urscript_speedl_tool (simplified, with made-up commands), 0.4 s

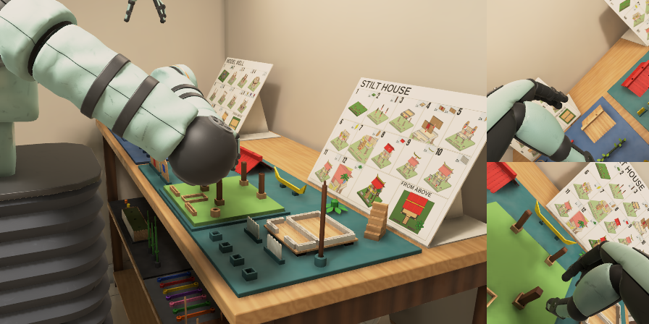R -40 278 910, 3 100 3, 92 -4 39, 16, tips 13 19 105, 13 60 105, 5 36 62. L -271 -22 1325, 0 100 0, -91 0 -41, 81, tips 13 10 103, 18 -89 104, 3 -90 105. Base. Camera 388, 0 28 96, 100 0 0

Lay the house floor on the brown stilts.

right: speedl(in_tool([-0.115, 0.055, 0.002, 0.03, -0.01, 0.00]), a=5)
right: rq_move(186)
right: set_thumb([-0.001, -0.010, 0.002])
right: set_index([0.000, 0.012, 0.000])
right: set_middle([0.000, 0.000, 0.000])
left: speedl(in_tool([0.000, 0.000, 0.000, 0.00, 0.00, 0.00]), a=5)
left: rq_move(0)
left: set_thumb([0.000, 0.000, 0.000])
left: set_index([0.000, 0.000, 0.000])
left: set_middle([0.000, 0.000, 0.000])
set_base([0.000, 0.000, 0.000])
